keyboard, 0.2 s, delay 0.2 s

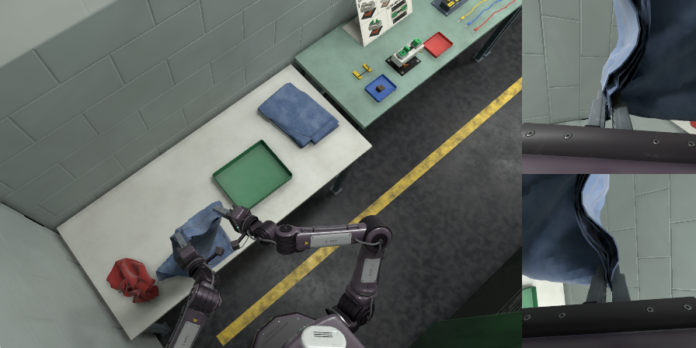R -135 1445 428, -80 35 48, -25 -93 27, 7. L -261 1450 331, -52 37 77, 23 93 -30, 8. Base. Camera 2206, 1 93 36, 100 -1 0

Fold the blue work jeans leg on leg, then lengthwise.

R> d5 r34 w8 x2 L> d5 r34 w8 x2
